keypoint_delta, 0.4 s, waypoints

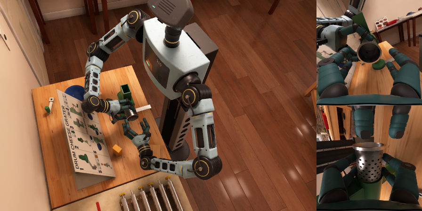R -55 1155 661, 75 61 23, -57 79 -23, 52, tips 19 -34 130, 19 34 131, -19 34 131, -19 -34 131. L -22 1161 596, -36 0 93, 86 39 33, 86, tips 18 51 131, 19 -51 131, -19 -51 131, -19 51 131. Base. Camera 1301, 7 85 52, 100 -8 0

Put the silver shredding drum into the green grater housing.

R500500500491511497508488503t500521495i500465489m500467489r500534489 L491500522496498498503502501t500499500i500500500m500500500r500500500 B500500500
